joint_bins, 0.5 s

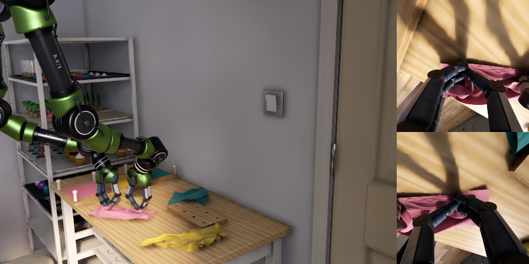R joints -13 10 60 37 -87 61, 442 -70 803, 0 0 -100, 57 -82 0, 0, tips 0 -17 144, 12 -4 145, -12 -5 144. L joints -26 -12 84 -150 39 -47, 368 46 802, 0 0 -100, 57 -82 0, 0, tips 0 7 145, 12 1 146, -12 -4 147. Torso joints 802. Base. Camera -204 -1303 1383, 59 78 -21, 80 -60 -3

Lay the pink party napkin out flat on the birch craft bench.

128 128 128 128 128 128 44 128 121 131 128 148 131 128 148 130 128 128 128 128 128 128 47 128 146 131 128 109 131 128 109 131 128 128 128 128
